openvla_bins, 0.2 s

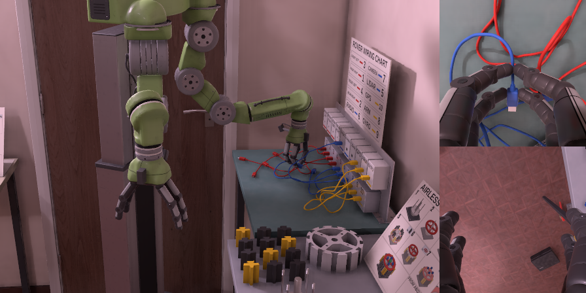R -158 160 1289, -1 93 37, 96 12 -27, 126, tips 18 -74 147, 18 74 147, -18 74 147, -18 -74 147. L 298 62 2216, -5 93 37, 68 -24 69, 0, tips 18 7 146, 18 -7 145, -18 -13 147, -18 14 147. Base. Camera 918, 1 -93 -37

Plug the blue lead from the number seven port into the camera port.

128 128 128 128 128 128 255 128 128 128 128 128 128 128 128 128 128 128 128 128 127 128 128 127 128 0 128 130 129 128 126 129 128 125 129 128 130 129 128 128 128
